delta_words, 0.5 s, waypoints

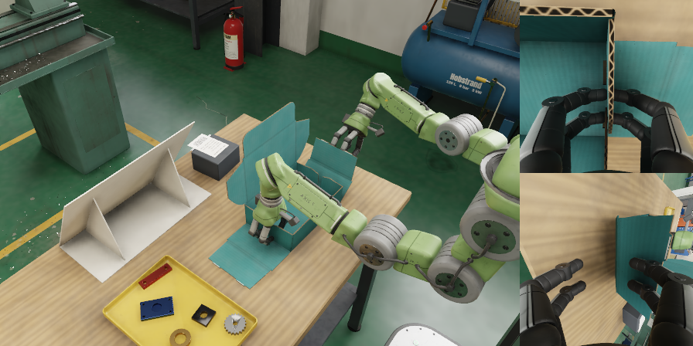R 262 946 1119, -48 68 -56, -44 -73 -52, 63, tips 19 -40 141, 18 40 141, -18 40 141, -18 -40 142. L 28 1007 841, -3 100 2, -65 0 -76, 0, tips 18 10 130, 18 -5 130, -18 -7 130, -18 7 130. Base. Camera 1018, 0 67 74, 100 0 0

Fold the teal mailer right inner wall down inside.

R left 61 up 29 near 72 tipaway 5 cw 1 tipright 1 open 1t499499500i500500500m500500500r500500501 L down 3 tipaway 0t500498500i499503499m499506497r499494497 B500500500
